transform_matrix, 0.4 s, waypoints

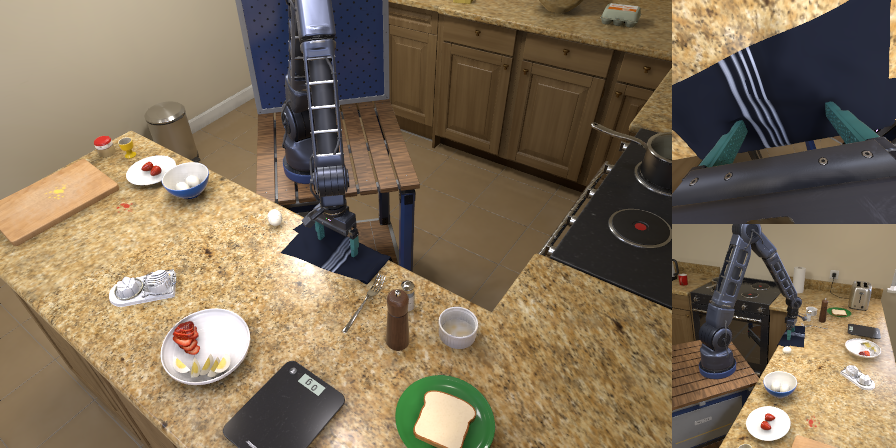R 641 -29 929, 0 0 -100, -70 -71 0, 110. Camera 1718 -60 1965, -75 2 -67, 10 99 -8
matrix: 0.710 -0.704 0.002 0.641 -0.704 -0.710 -0.002 -0.029 0.003 0.000 -1.000 0.929; gripper: 0.110

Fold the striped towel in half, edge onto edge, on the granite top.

matrix: 0.710 -0.704 0.007 0.706 -0.704 -0.710 -0.003 -0.099 0.007 -0.002 -1.000 0.926
